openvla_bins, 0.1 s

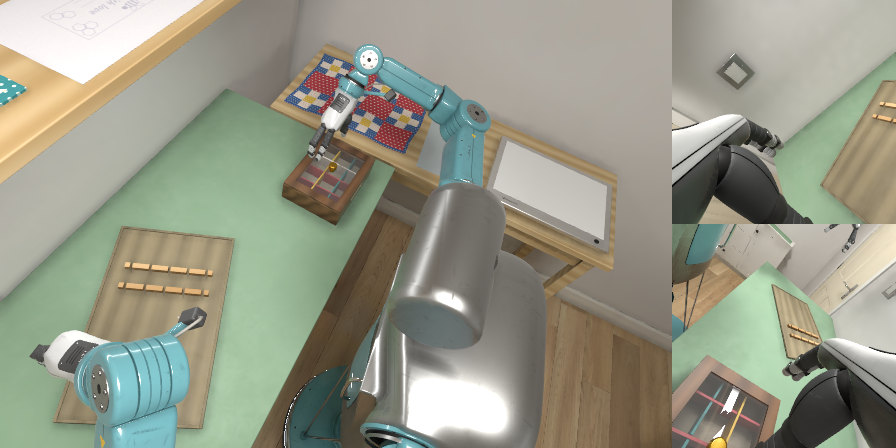R -15 -203 1091, -19 55 81, -60 59 -54, 96, tips 15 -12 123, 21 101 126, 4 107 125. L -307 196 561, -19 55 81, 92 38 -4, 96, tips 15 12 123, 21 -106 124, 4 -106 125. Base. Camera 1779, 19 -55 -81

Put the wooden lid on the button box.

done
